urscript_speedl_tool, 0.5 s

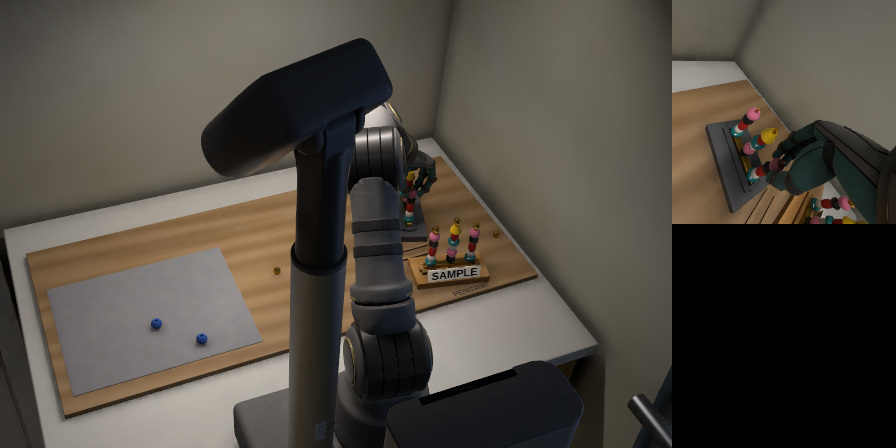R 192 1045 1263, -4 100 -2, 87 4 49, 14, tips 13 26 104, 20 52 105, 5 53 105. Base. Camera 1160, 3 67 74, 100 -5 0

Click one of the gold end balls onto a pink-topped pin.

speedl(in_tool([-0.003, 0.005, -0.057, 0.00, 0.00, -0.02]), a=5)
rq_move(174)
set_thumb([0.000, -0.012, 0.001])
set_index([0.000, 0.013, 0.000])
set_middle([0.000, 0.011, 0.000])
set_base([0.000, 0.000, 0.000])
